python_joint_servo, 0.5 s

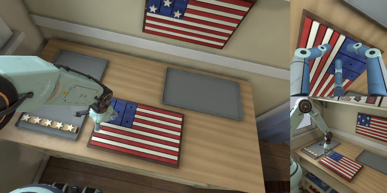R joints 23 31 117 7 30 -22, 394 -161 915, -2 4 -100, 99 -13 -2, 42, tips 0 -29 146, 25 15 146, -25 14 147. Torso joints 319. Base. Camera 160 -308 1647, 47 -3 -88, 14 -99 10
arm.servo_j([0.400, 0.539, 2.049, 0.121, 0.521, -0.375])
arm.gripper.move(0.042)
arm.move_thumb(0.000, -0.029, 0.146)
arm.move_index(0.025, 0.015, 0.146)
arm.move_middle(-0.025, 0.014, 0.147)
torso.move(0.319)
base.move(0.000, 0.000, 0.000)

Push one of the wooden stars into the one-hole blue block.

arm.servo_j([0.173, 0.452, 2.239, 0.063, 0.387, -0.079])
arm.gripper.move(0.041)
arm.move_index(0.024, 0.015, 0.146)
